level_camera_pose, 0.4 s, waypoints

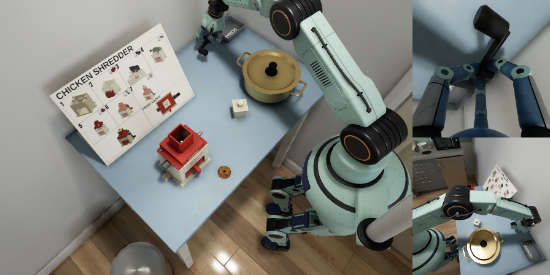R 5 899 957, -17 98 13, -77 -22 59, 16, tips 0 -11 145, 16 8 146, -16 8 145. Base. Camera 961, 0 88 48, 100 0 0
R501725489483598513423478559016t500500500i500500500m500500500 B500500500

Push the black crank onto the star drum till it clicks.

R501724488483598513421478557001t500517490i474488484m524488485
